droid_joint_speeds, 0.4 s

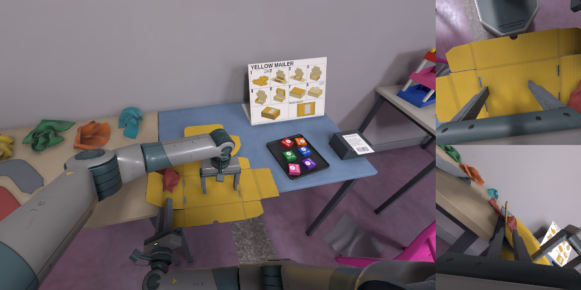R joints 18 -1 -81 77 -71 -84 61, 538 91 804, 99 -12 -5, -6 -79 60, 23. L joints 66 -2 -94 72 68 -80 72, 564 -119 795, 0 0 -100, 8 100 0, 110. Torso joints 790. Base. Camera 130 -16 1516, 67 -15 -73, -21 -98 0

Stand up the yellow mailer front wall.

[-0.01, 0.00, -0.01, 0.01, -0.01, -0.01, -0.01, 0.83, 0.13, 0.10, 0.10, 0.22, 0.07, -0.16, 0.11, 0.30, 0.001, 0.000, 0.000, 0.000]
